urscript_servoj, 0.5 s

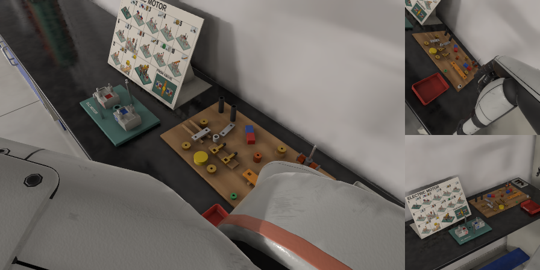R joints 75 18 82 12 86 -109, 342 -520 245, 0 0 -100, 100 0 0, 113, tips 21 -16 175, 24 148 177, 6 90 158, -17 93 164, -37 114 155. Torso joints 530. Base. Camera 185 -518 606, 60 33 -73, 47 -88 -1
servoj([1.3027, 0.3228, 1.4314, 0.2168, 1.5017, -1.9028])
rq_move(44)
set_thumb([0.021, -0.016, 0.175])
set_index([0.024, 0.148, 0.177])
set_middle([0.006, 0.090, 0.158])
set_ring([-0.017, 0.093, 0.164])
set_little([-0.037, 0.114, 0.155])
set_torso([0.530])
set_base([0.000, 0.000, 0.0000])

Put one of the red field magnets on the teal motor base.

servoj([1.3028, 0.3228, 1.4316, 0.2176, 1.5020, -1.9038])
rq_move(70)
set_thumb([0.021, -0.015, 0.175])
set_index([0.021, 0.148, 0.176])
set_middle([0.009, 0.062, 0.106])
set_ring([-0.014, 0.056, 0.098])
set_little([-0.030, 0.054, 0.090])
